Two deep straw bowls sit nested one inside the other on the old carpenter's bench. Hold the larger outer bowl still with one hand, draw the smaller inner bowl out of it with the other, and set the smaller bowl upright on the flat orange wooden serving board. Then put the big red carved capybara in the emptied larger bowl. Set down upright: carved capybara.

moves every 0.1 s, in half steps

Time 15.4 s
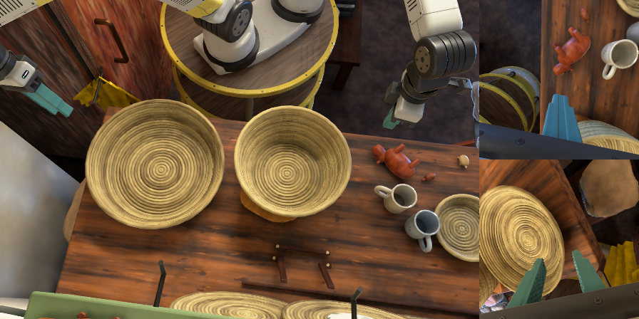C569 R399710358542589483418546534042e451631396 L590713351500600500470500405000e569627436

hold
hold
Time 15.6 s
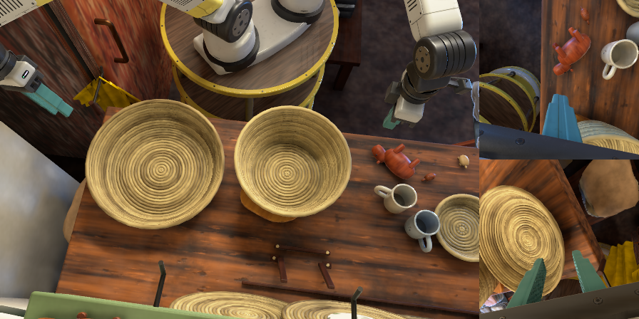C569 R399710358542589483418546534042e451631396 L590713351500600500470500405000e569627436

L511510497500514500540
L522524489500528500540
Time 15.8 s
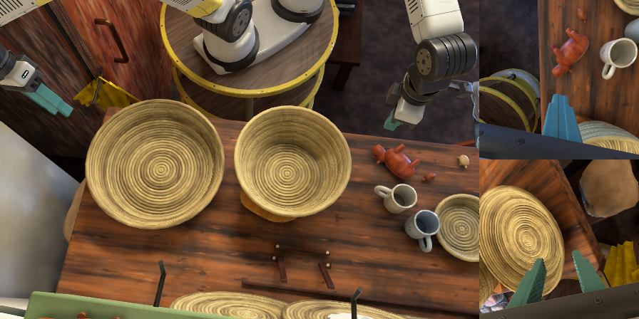C569 R399710358542589483418546534042e451631396 L591715351500600500463500407000e570627435

L532538484500532500540
L539546480498532499540
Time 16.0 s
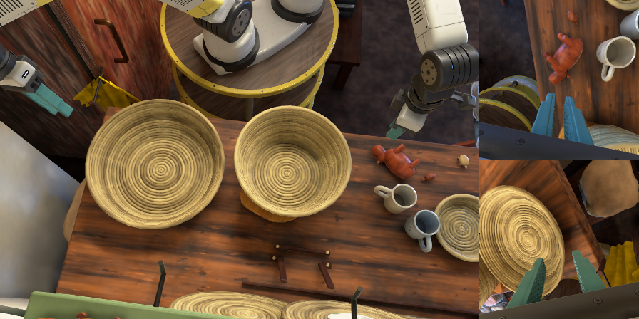C569 R399710358542589483418546534042e452631396 L595720348500600501452501412026e572630432

L543552476498532499540
L544552474500532500531
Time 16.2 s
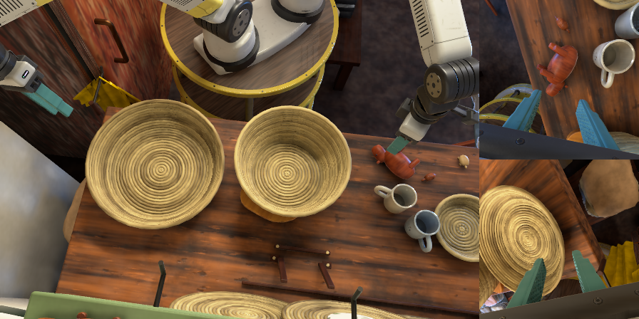C569 R399710358542589483418546534042e451631396 L600726345500600500441501419065e575633428

L541548477499530502500
L536542481499530502500
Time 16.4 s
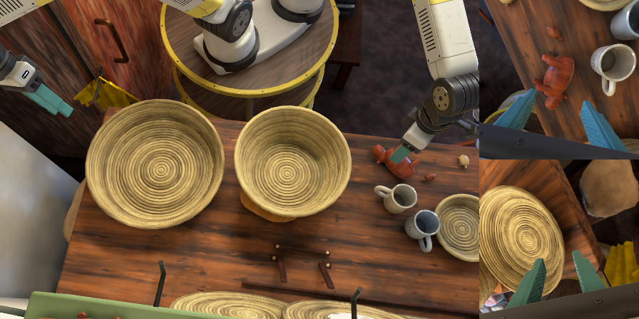C569 R399710358542589483418546534042e451631396 L604731342499600500432500427068e579637424

L528532486498532499500
L519524490498530499500
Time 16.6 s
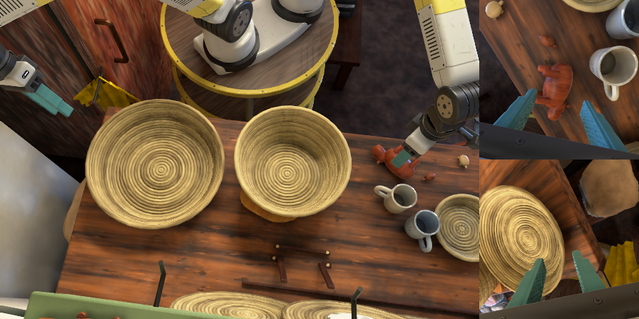C569 R399710358542589483418546534042e451631396 L607734341500600500424500435068e581640421

L512512495498518499500
L504502500
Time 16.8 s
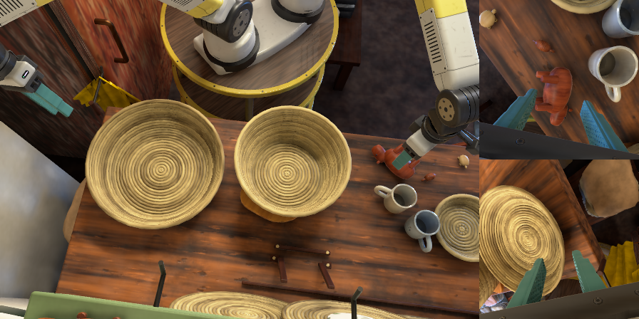C569 R399710358542589483418546534042e451631396 L608735340500600500420500440068e583641421

hold
L500498504500500500500
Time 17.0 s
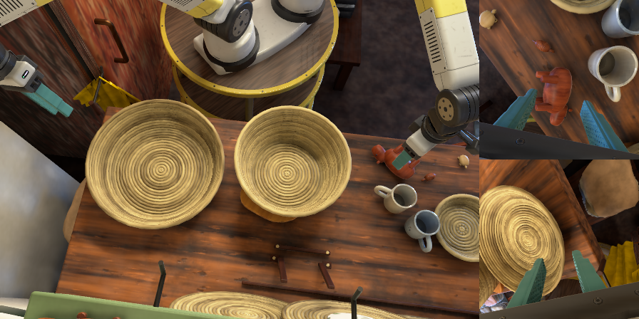C569 R399710358542589483418546534042e451631396 L608735340500600500420500439068e583641421

L500504504
L500528504
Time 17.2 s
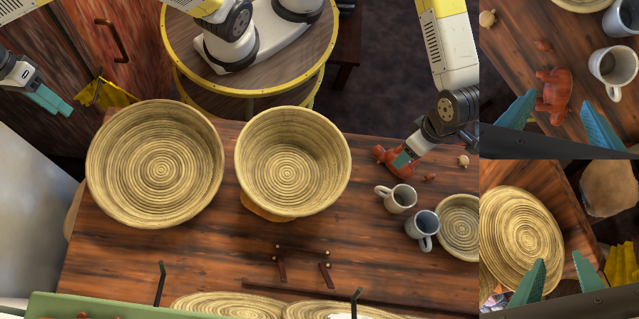C569 R399710358542589483418546534042e451631396 L608737340500600500420500440068e583641421

L500556504
L501570503
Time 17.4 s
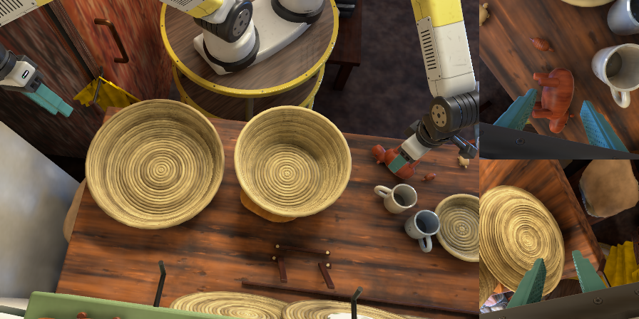C569 R399710358542589483418546534042e451631396 L608744340500600500420500440068e583643419

L503566504
L503554504
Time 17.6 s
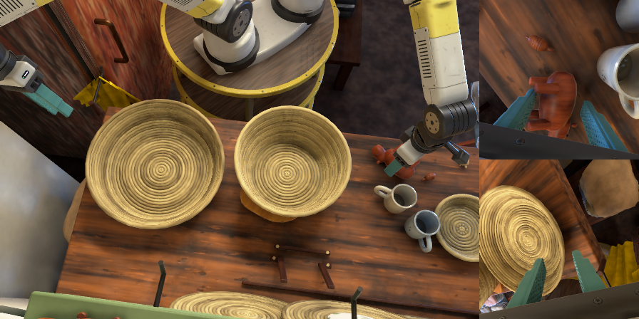C569 R399710358542589483418546534042e451631396 L608751340500600500420500440068e584645417

L500538504
L500518504
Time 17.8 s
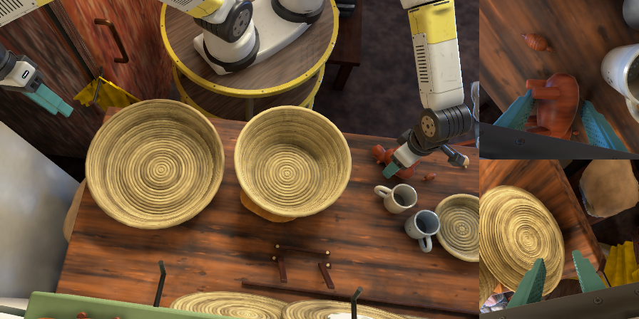C569 R399710358542589483418546534042e451631396 L608755340500600500420500440068e585646416

L501504503
hold
L501498503500500500460
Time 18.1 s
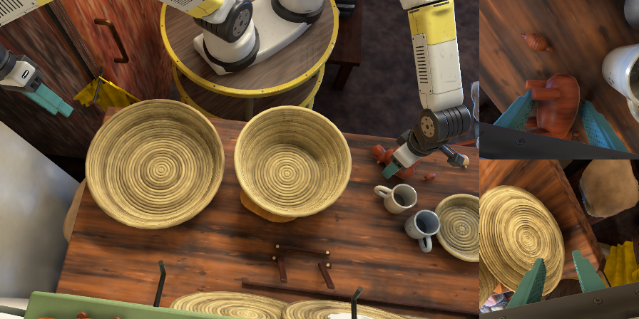C569 R399710358542589483418546534042e451631396 L608755340500600500420500440068e585647416

L501498503500500500460
L499498502500500500460
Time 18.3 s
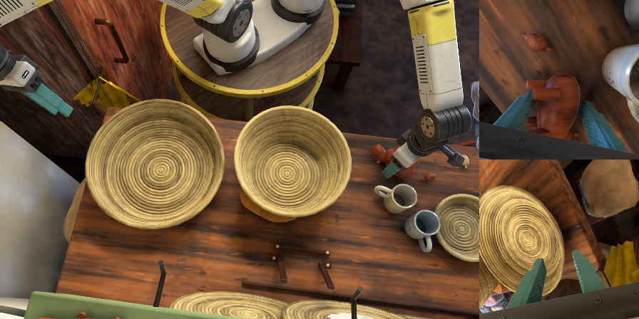C569 R399710358542589483418546534042e451631396 L608755340500600500420500439066e585647415

L499498502500500500460
L500498504499500502460
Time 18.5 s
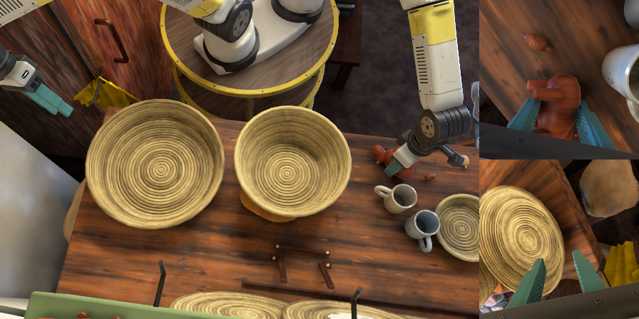C569 R399710358542589483418546534042e451631396 L608755340500600500420500439048e585647415

L500498504499500502490
L501498503500500500490
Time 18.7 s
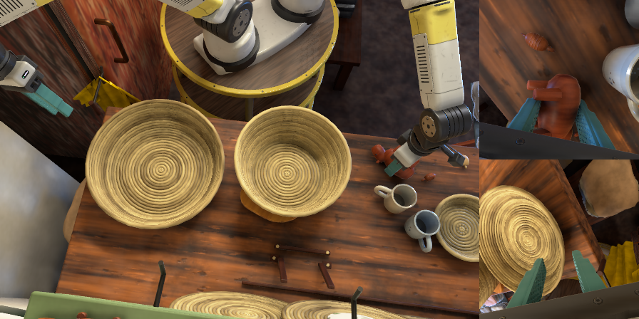C569 R399710358542589483418546534042e451631396 L608755341499600500420500439048e585647416

L499498502500500500490
hold
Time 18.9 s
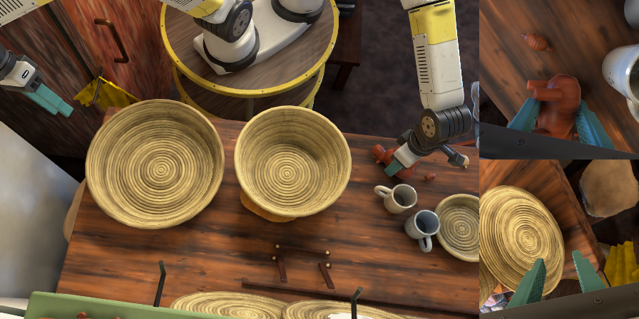C569 R399710358542589483418546534042e451631396 L608755340499600500420500439048e585647416

hold
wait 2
L501474503
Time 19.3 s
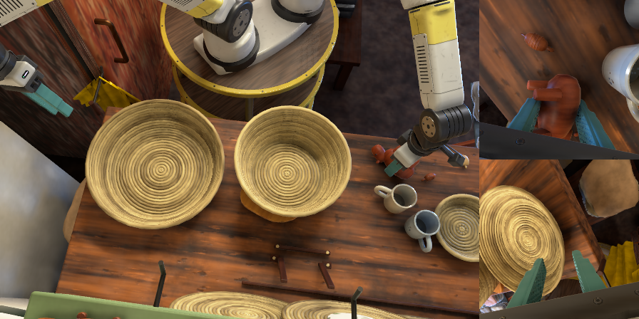C569 R399710358542589483418546534042e451631396 L608755340499600500420500439048e585647416

L501446503
L499420502495502504500
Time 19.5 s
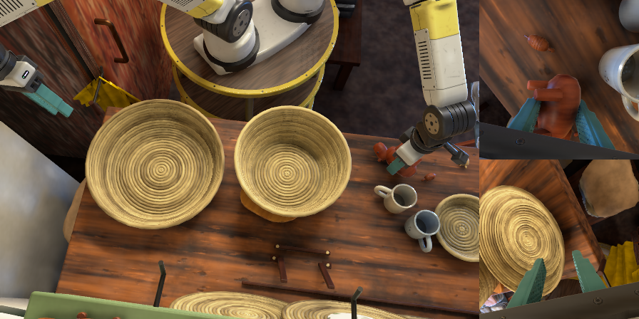C569 R399710358542589483418546534042e451631396 L608750340499600500420500439047e584645417

L497404501491504511500
L495396502490506513500
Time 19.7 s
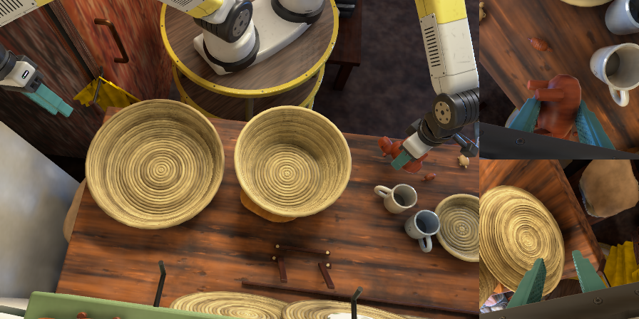C569 R399710358542589483418546534042e451631396 L607739340496600497420495441047e585641422

L490396501490506513500
L474398501492506514500
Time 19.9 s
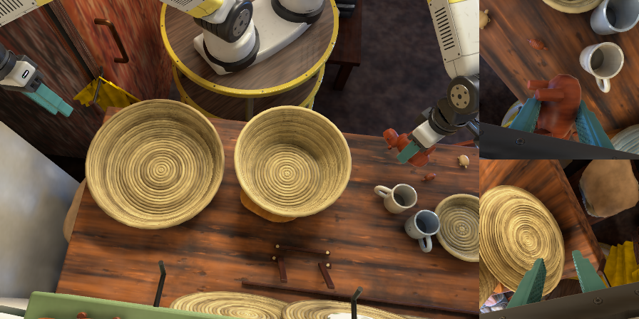C569 R399710358542589483418546534042e451631396 L606728340491599493419489443047e586638426

L458404501491504516500
L435424502489504515500
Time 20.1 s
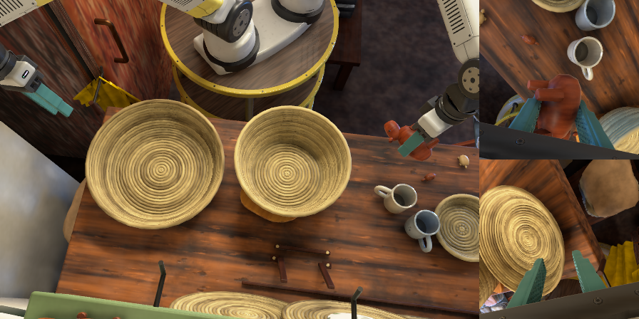C569 R399710358542589483418546534042e451631396 L602717340485598490418482445046e585635430

L415446505490506513500
L401468504492506514500
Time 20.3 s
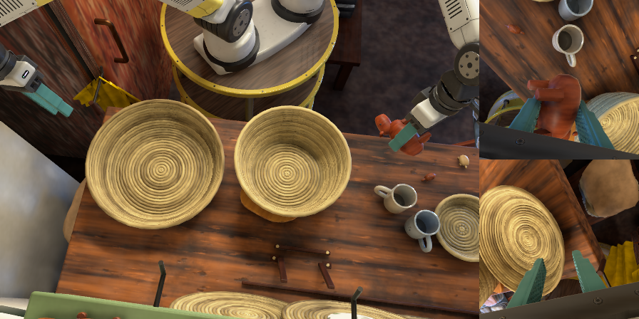C569 R399710358542589483418546534042e451631396 L593711340480597487418476447046e583632433

L396486506491504516500
L393494506491506516500
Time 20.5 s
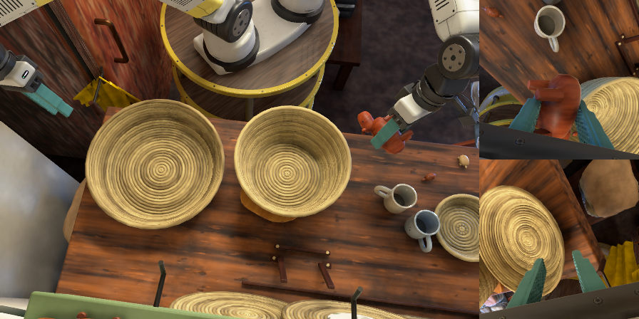C569 R399710358542589483418546534042e451631396 L581710340475595484419470450046e581629436

L393496506491506516500
L394496505492504514500
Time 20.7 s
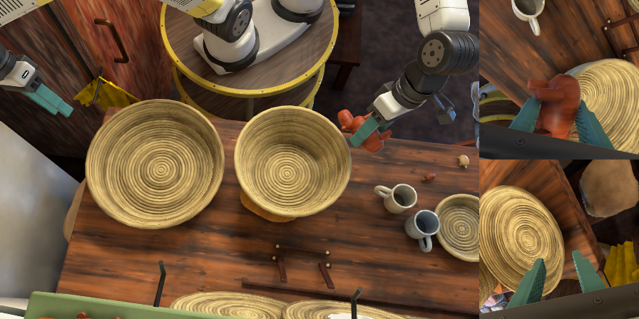C569 R399710358542589483418546534042e451631396 L569709341469593482420464453046e579628439

R503498502498498499500 L393496506492504514500
R519494499497490494500 L393496506491506516500
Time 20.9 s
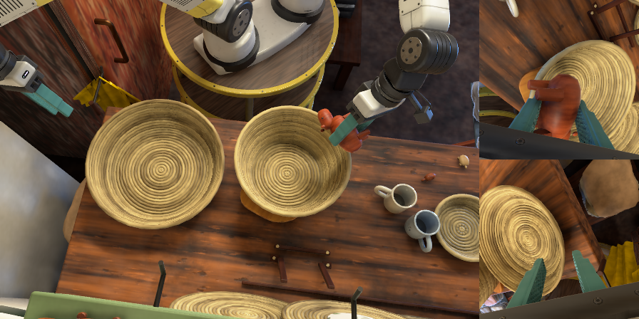C569 R399710358543589483418546534042e451631396 L557709341464591480421459455046e576626441

R539490497495480488534 L393496506491506516500
R557486493496476486500 L393494506491506516500
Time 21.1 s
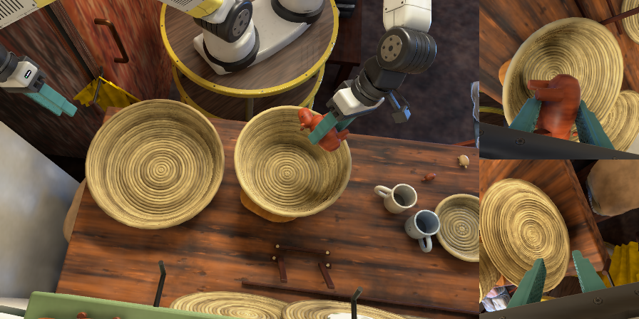C569 R403709358548586484418550527042e452631395 L545709341458588478423453458046e575625442

R569482491497476485500 L393494506491506516500
R578480489497476485500 L395496507492506514500
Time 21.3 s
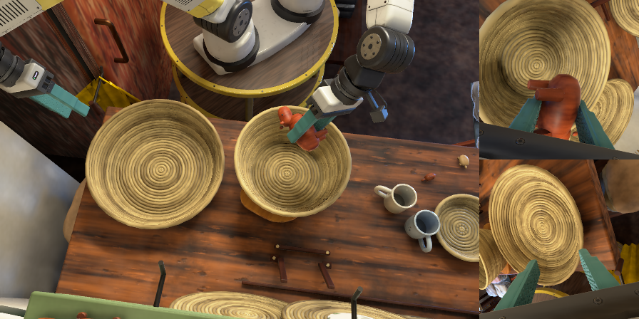C569 R410707356554584488419555519072e453630396 L533709342453585476425447461046e573624442

R580480488497476485500 L393496506492506514500
R580480488498476483500 L393494506491504516500
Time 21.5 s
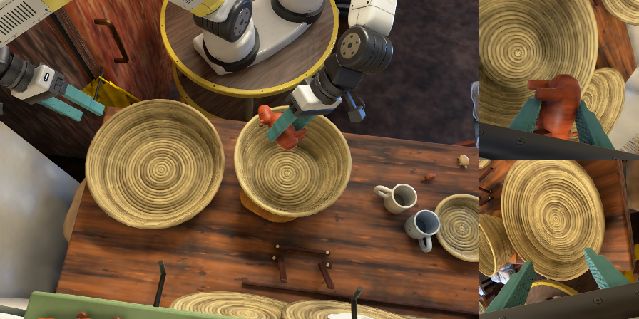C569 R419705354559580492420559511076e456629396 L521709342448582475426442465046e571624442

R582478489498476483500 L393494506493504517500
R582478489500476484500 L395496507493506517500
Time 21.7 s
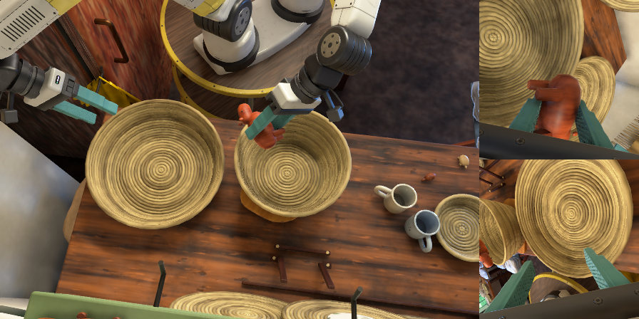C569 R428703353564576498424565503076e458628396 L509708343443578474429437467046e570624441

R580480488500476484500 L395494507493506517500
R579480490500476484500 L392494508491504516500
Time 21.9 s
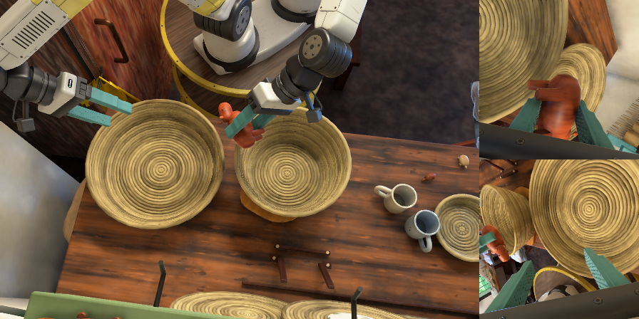C569 R437701351569573504428569496076e460627396 L498708343438573473433432470046e568625439

R577478490500476484500 L393494506492504514500
R571480492503476483500 L399494508493506517500
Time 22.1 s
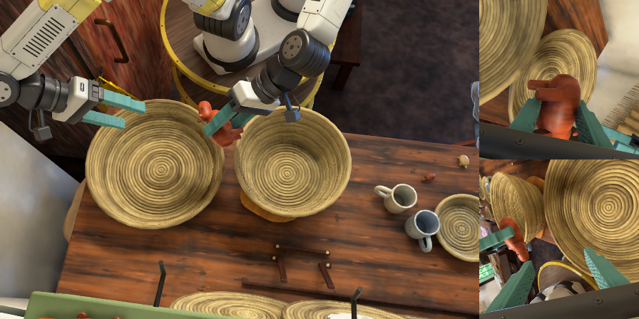C569 R446699350572568510432573490076e462626396 L486708344434569472436428473046e566626436

R561482493504476484500 L409494506493506517500
R548486497504476484500 L428494505493504517500
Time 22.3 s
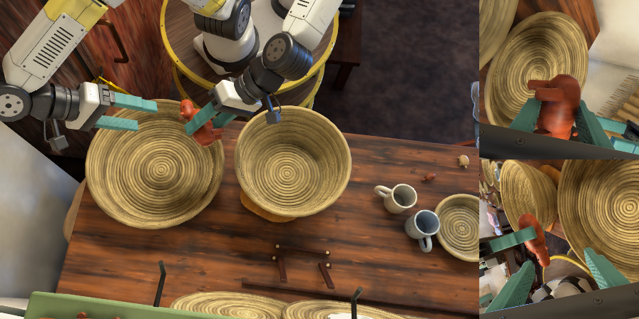C569 R453697348575564518438577485076e463627394 L475707344429565472440424477046e566628432

R536488502503478486500 L446494506494504515500
R520492502500488491500 L472494505497504510500
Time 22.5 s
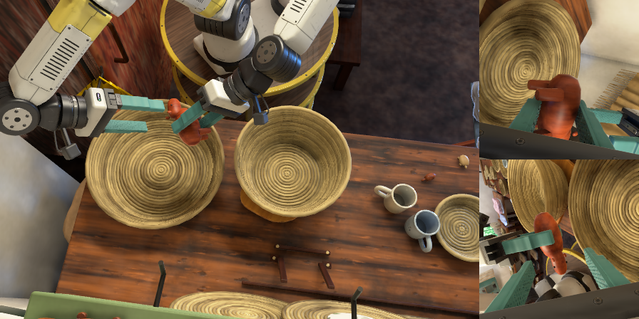C569 R457696348576559526444580481076e463628391 L469707344425560472444420479046e567630429

R506496501500496496500
R500498504
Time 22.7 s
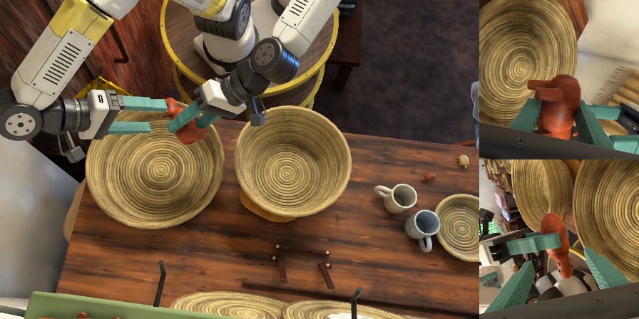C569 R457696348577558527445581480076e462629391 L468707345424559473445419480046e567631429

hold
R504502505
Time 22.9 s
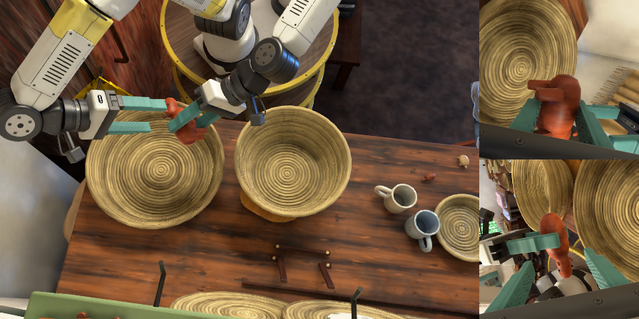C569 R457696348577558528446582480076e462629390 L468707345424559473445419480046e567631428

R524514511
R544528520
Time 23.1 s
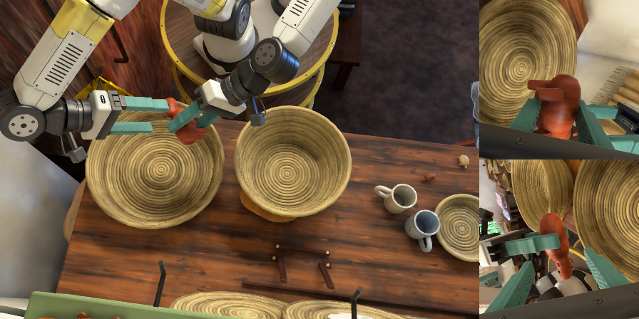C569 R460697349577558528446582480076e463628391 L468707345424559473445419480046e567631428

R552536525
R552536522499500502500
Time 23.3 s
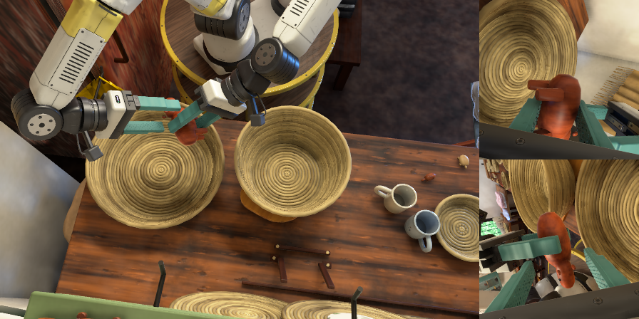C569 R465702351577558527446582480076e465626394 L468707345424559473445419480046e567631428

R542528519
R529520514
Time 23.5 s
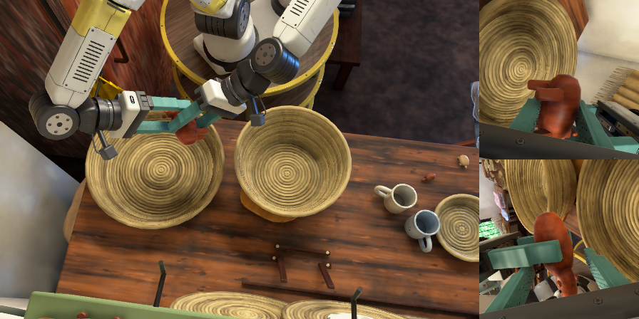C569 R470705353577558527445581480076e467625396 L468707345424559473445419480046e567631428

R514510508
R504502505
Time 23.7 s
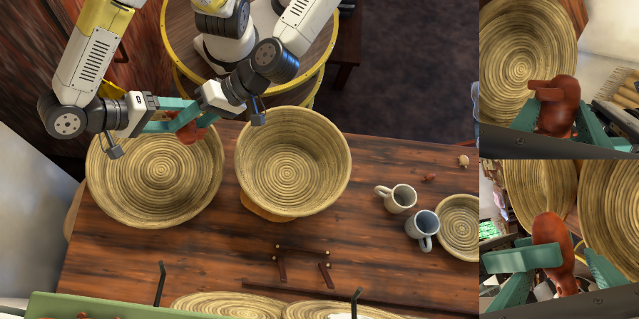C569 R472707354577558527445581480076e467625396 L468707345424559473445419480046e567631428

hold
R501498503500500500460
R501498503500500500460 L501498503
R501498503500500500460
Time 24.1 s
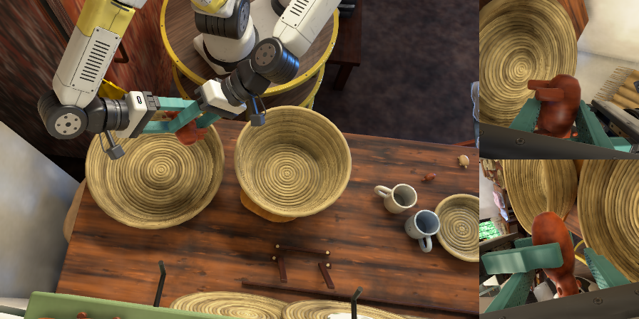C569 R472707354577558528445581480076e467625396 L468707344424559473445419480046e567631428

hold
hold
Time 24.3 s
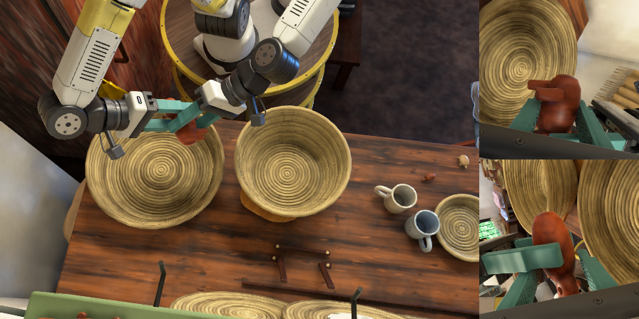C569 R472706354577558528445581480048e467625396 L468707344424559473445419480046e567631428

R500498504500500500460
R500498504500500500490
